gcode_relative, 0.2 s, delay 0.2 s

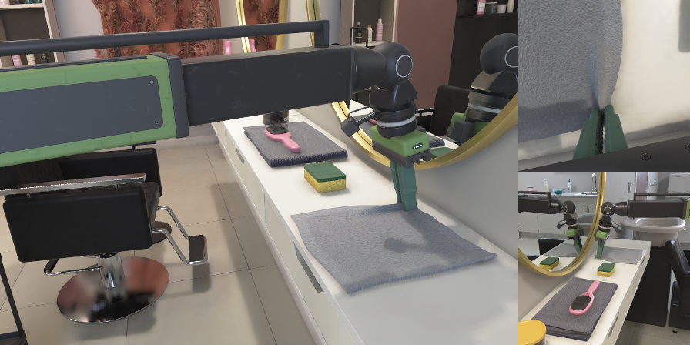R 835 180 17, 21 0 -98, -3 100 0, 6. Camera 429 -452 358, 19 91 -36, 97 -22 -5

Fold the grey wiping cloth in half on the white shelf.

G91 G1 X0.1 Y-0.9 Z0.0 A0.0 B0.0 C0.0 S4.2
